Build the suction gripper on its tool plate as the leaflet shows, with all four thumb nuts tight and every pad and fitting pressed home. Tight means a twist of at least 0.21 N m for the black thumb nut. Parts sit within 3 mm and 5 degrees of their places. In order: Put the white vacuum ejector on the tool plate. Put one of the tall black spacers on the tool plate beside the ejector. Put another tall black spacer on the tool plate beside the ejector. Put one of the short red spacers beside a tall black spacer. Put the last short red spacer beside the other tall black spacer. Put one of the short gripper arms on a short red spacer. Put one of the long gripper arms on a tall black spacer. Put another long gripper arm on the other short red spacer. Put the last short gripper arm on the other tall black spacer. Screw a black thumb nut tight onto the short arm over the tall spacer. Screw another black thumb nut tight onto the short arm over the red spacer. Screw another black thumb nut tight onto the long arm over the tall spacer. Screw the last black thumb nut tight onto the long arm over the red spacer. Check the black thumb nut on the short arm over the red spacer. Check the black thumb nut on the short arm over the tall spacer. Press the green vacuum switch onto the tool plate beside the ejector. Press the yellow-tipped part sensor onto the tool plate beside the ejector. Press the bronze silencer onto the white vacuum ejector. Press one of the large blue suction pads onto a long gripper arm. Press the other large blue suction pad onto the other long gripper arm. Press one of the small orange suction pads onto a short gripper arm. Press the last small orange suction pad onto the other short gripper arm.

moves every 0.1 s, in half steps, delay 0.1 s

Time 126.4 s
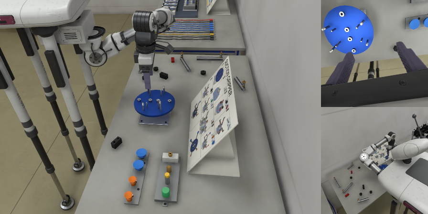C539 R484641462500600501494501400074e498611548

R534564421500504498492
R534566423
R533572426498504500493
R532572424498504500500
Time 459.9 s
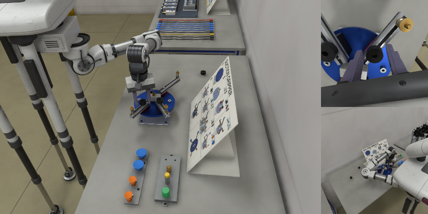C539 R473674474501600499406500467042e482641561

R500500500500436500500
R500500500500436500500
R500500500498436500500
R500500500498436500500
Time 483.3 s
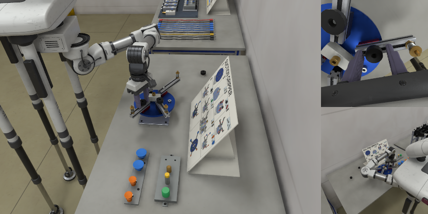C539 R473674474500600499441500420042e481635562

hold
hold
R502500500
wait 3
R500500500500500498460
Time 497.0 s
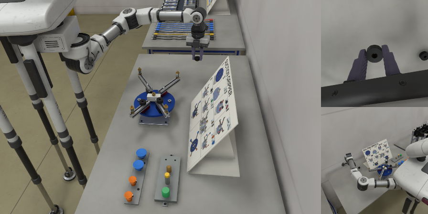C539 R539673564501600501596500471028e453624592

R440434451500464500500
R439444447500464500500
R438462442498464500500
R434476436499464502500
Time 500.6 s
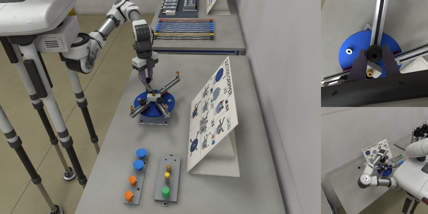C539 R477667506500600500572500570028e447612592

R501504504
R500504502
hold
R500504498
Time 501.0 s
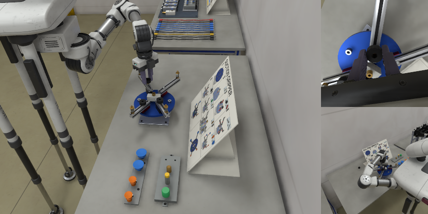C539 R477668507500600500572500570028e447613592

R500506500
R500506500
R500504502
R500504502
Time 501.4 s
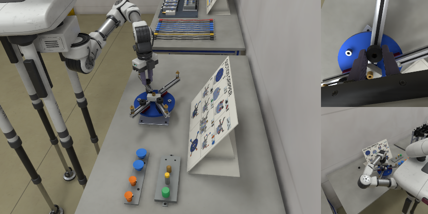C539 R477669507500600500572500570028e447613592

hold
R500500500
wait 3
R500500502
hold
R500500502500514500500
R500502502500550500500
R500502502500582500500
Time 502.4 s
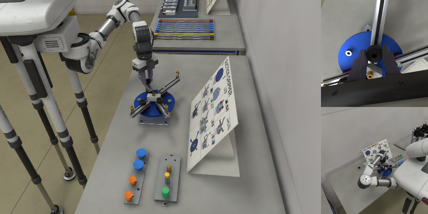C539 R477669507500600500577500564028e448615592

R500504502500598500500
R500504502500600500500
R500502502502600500500
R500502502502600500500
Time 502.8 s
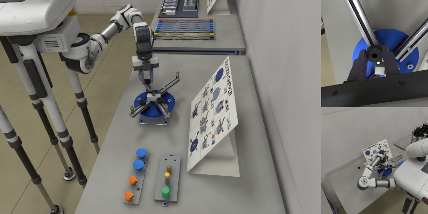C539 R477669507500600500599500511028e452623593

R500502502500600500500
R500502502500600500500
R500502502500600500500
R500502502500600500500
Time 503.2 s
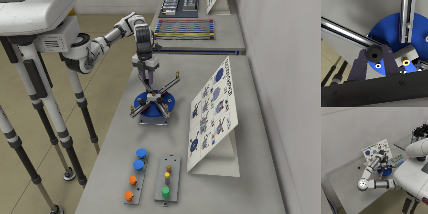C539 R477669507500600500583500444028e456632592

R500502502500600500500
R500502502500600500500
R500502502500600500500
R500502502500600500500
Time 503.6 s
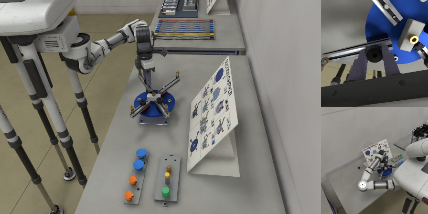C539 R477669507500600500527500404028e460641590

R500502502500600500500
R500502502500600500500
R500502502500580500500
R500502502502542500500
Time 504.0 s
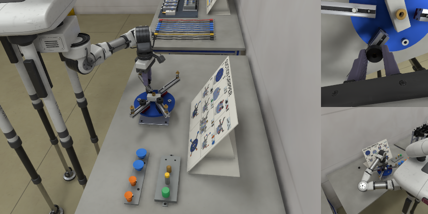C539 R477669506500600500458500409028e463649587

hold
hold
R500502502500500500504
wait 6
R500502502502500500500
hold
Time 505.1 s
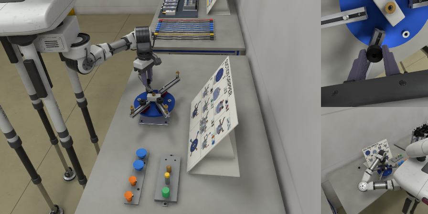C539 R477669506500600500442500419028e464650586

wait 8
R500500500500500500516
hold
hold
hold
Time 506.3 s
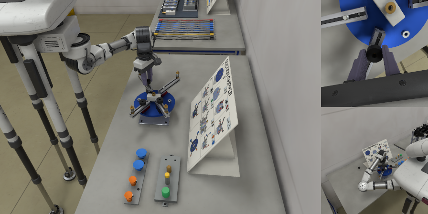C539 R477669506500600500442500418030e464650586

hold
hold
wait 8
R500500500500486500500
R500500500500462500500
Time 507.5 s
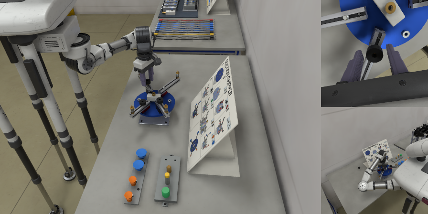C539 R477669506500600500443500418044e464650586

R500500500500442500500
R500500500500436500500
R500500500500436500500
R500500500500436500500
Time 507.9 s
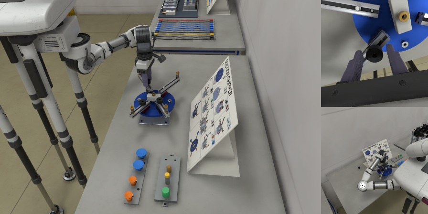C539 R477669506500600501479501402044e462646588

R500500500500434500500
R500500500500434500500
R500500500500436500500
R500500500500436500500
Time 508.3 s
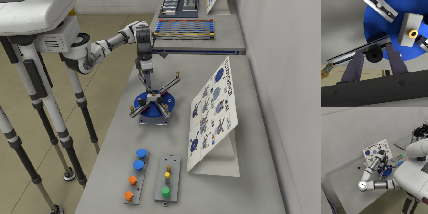C539 R477669506500600501526501403044e460641589

R500500500500436500500
R500500500500436500500
R500500500500436500500
R500500500498436500500
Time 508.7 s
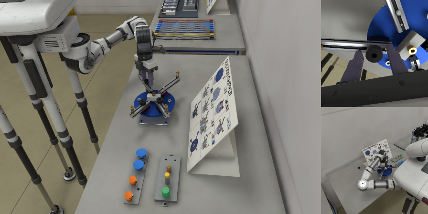C539 R477669506500600501566501425044e458635591

R500500500500434500500
R500500500500434500500
R500500498500436498500
R500500500500436498500
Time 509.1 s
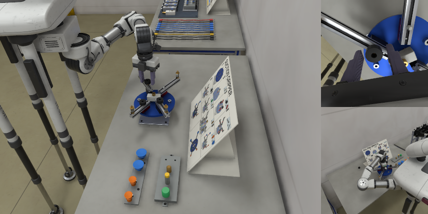C539 R477669506499600500593501463044e455629592

R500500500500436500500
R500500500500436500500
R500500500500436500500
R500500500500436500500
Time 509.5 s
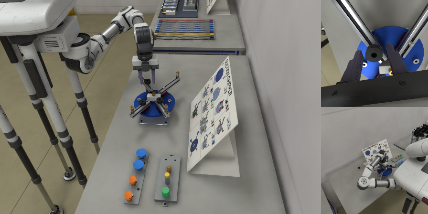C539 R477669506500600500599500514044e452621592

R500498500500436500500
R500498500500436500500
R500500500500434500500
R500500500500434500500
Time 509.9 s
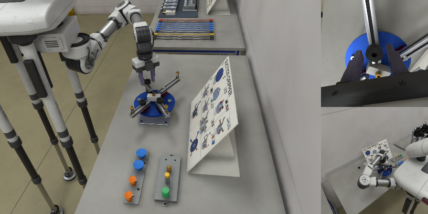C539 R477669506500600500585500552044e450616592

R500500500500436500500
R500500500500450498500
R500500500500474498500
hold
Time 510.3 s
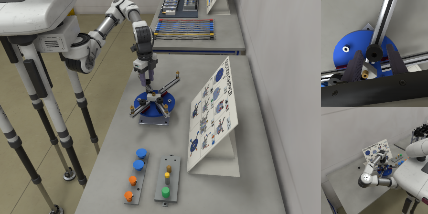C539 R477669506500600500558500582044e446609591

hold
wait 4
R500500500500500500493
hold
hold
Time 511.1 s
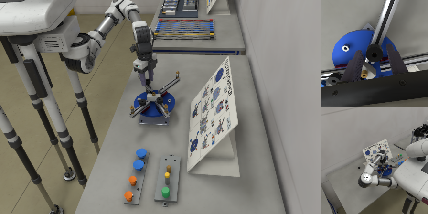C539 R477669506500600500558500582042e446609591

hold
R500500500500500500493
hold
R500500500500500500493
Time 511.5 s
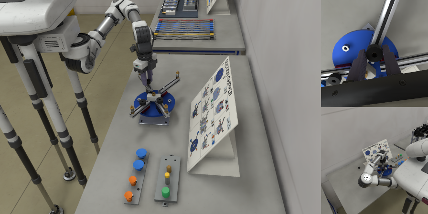C539 R477669506500600500558500582030e446609591

hold
hold
hold
R500500500500500500493
R500500500500500500504
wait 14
R500500500500508500500
R500500500500520500500
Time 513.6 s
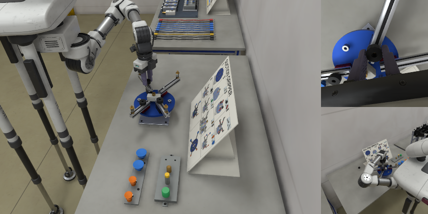C539 R477669506500600500558500581028e446609591

R500500500500528500500
R500500500500532500500
R500500500500532500500
R500500500500532500500
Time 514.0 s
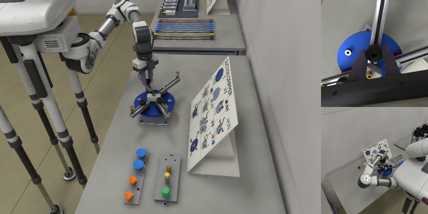C539 R477669506500600500573500568028e447612592

R500500500500532500500
R500500500500534500500
R500500500500534500500
R500500500500532500500
